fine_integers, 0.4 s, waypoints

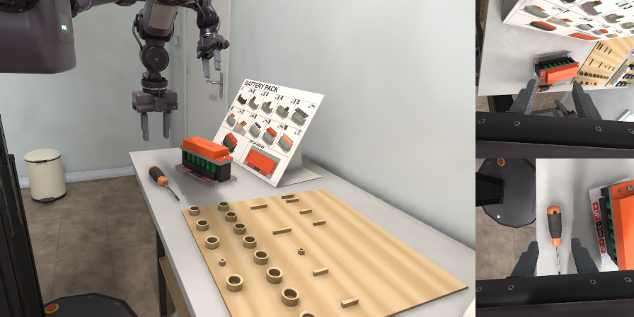R 334 -7 141, -1 6 -100, 95 31 0, 48. L 543 270 297, 0 -58 -82, 46 -73 51, 52. Base. Camera 326 -893 389, 26 91 -34, 97 -26 5
33425,-672,14097,-18214,-25044,-588,4754,54292,26972,29658,24668,6011,-1924,5189,0,0,0

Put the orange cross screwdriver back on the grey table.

33431,-654,15342,-18200,-25036,-510,4754,54306,26920,29615,24675,6014,-1925,5189,6,-4,0
